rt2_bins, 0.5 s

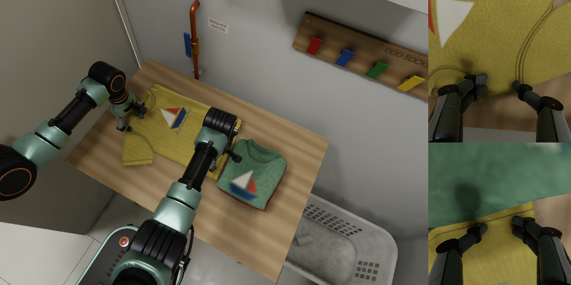R 557 -163 818, -1 0 -100, -99 17 1, 41, tips 0 -29 145, 12 29 147, -12 29 146. L 542 155 819, 1 -3 -100, -100 -5 0, 41, tips 0 30 146, 12 -29 147, -12 -29 147. Base. Camera 288 -278 1608, 36 17 -91, 47 -88 2

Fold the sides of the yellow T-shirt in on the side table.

0 129 128 126 128 128 128 220 128 143 123 128 117 125 128 118 126 130 129 126 128 128 128 220 128 115 124 128 138 125 128 139 125 128 128 128
